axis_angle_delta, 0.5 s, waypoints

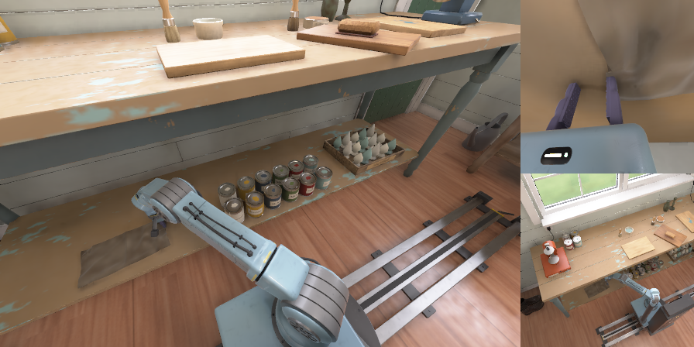R 634 338 215, 0 -3 -100, 0 100 -3, 41. Base. Camera 13 149 1015, 64 -31 -70, -43 -90 0

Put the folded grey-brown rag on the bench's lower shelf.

position: -0.2 0.5 1.7; rotation: 0.93 0.36 0.01 1.4
base: 0.0 0.0 0.0
